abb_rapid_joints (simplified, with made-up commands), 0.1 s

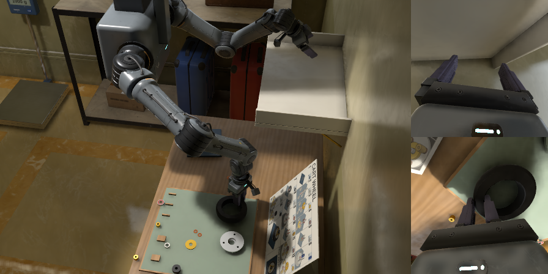R joints 77 41 -123 88 -48 -8 -11, 441 -283 46, 0 1 -100, -52 -85 -1, 24. L joints 46 12 -18 97 -27 -107 41, 662 244 462, 59 38 -71, -22 92 31, 94. Torso joints 618. Base. Camera 529 -1406 1459, -14 71 -69, 98 18 -2
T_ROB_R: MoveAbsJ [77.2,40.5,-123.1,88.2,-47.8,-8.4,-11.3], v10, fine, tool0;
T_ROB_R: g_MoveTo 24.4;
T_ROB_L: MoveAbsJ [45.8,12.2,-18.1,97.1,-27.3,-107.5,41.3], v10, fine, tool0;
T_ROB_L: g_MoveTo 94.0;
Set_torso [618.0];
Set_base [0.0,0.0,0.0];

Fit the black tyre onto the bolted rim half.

T_ROB_R: MoveAbsJ [81.7,42.8,-122.7,94.7,-52.1,-8.8,-4.6], v300, fine, tool0;
T_ROB_R: g_MoveTo 13.8;
T_ROB_L: MoveAbsJ [45.9,12.1,-18.1,97.1,-27.3,-107.6,41.2], v10, fine, tool0;
Set_base [0.0,0.1,0.0];
